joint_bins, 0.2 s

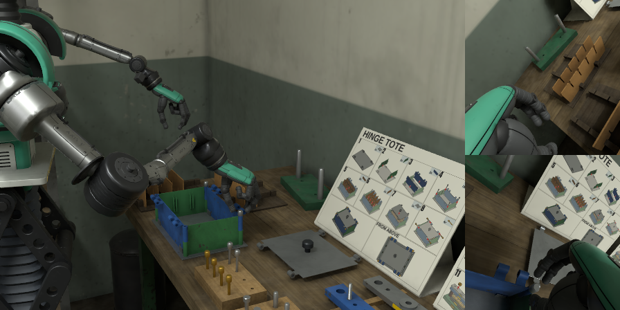R joints 43 24 -64 94 14 -76 63, 512 -39 105, 2 -1 -100, 100 -5 2, 22, tips 15 28 124, 24 66 125, 6 65 125, -10 41 61, -22 40 55. L joints 41 101 -62 110 93 -31 -3, 404 444 202, 0 0 -100, -97 22 0, 31, tips 15 -24 124, 23 -70 125, 6 -70 125, -10 -40 66, -21 -39 59. Torso joints 419. Base. Camera 208 -1320 664, 21 93 -31, 98 -22 0

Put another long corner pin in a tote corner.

131 149 132 150 145 130 116 72 128 125 128 128 130 128 128 130 128 128 129 131 128 128 128 128 128 128 129 127 128 129 81 128 128 128 128 128 128 128 128 128 128 128 128 128 128 128 128 128 128 128
